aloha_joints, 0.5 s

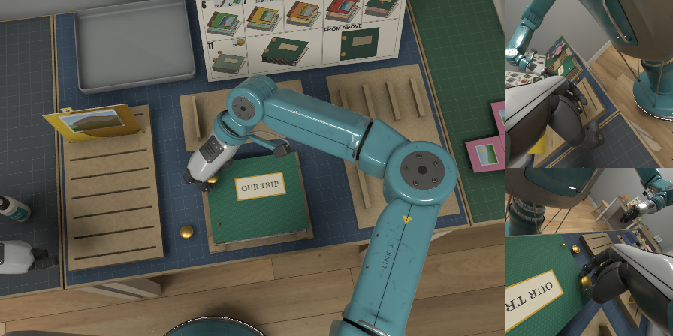R joints 104 37 -101 93 126 -65 -72, 475 -107 57, 0 -1 -100, -44 90 -1, 10, tips 8 35 123, 26 58 125, 1 61 124. L joints 112 82 -103 135 113 -58 -44, 345 227 94, 0 0 -100, -1 100 0, 23, tips 16 -20 106, 17 -73 107, 6 -44 74. Torso joints 207. Base. Camera 199 -143 979, 29 -4 -95, -14 -99 0
[1.957, 1.431, -1.795, 2.355, 1.980, -1.014, -0.776, 0.24, 0.016, -0.020, 0.106, 0.017, -0.073, 0.107, 0.006, -0.044, 0.074, 1.822, 0.651, -1.771, 1.621, 2.204, -1.129, -1.261, 0.10, 0.008, 0.035, 0.123, 0.026, 0.058, 0.125, 0.001, 0.061, 0.124, 0.207, 0.000, 0.000, 0.000]

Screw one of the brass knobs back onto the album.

[1.957, 1.431, -1.795, 2.354, 1.981, -1.014, -0.778, 0.24, 0.016, -0.020, 0.107, 0.016, -0.073, 0.107, 0.007, -0.044, 0.073, 1.824, 0.649, -1.771, 1.623, 2.201, -1.124, -1.253, 0.12, 0.007, 0.033, 0.123, 0.026, 0.060, 0.125, 0.001, 0.063, 0.124, 0.207, 0.000, 0.000, 0.000]
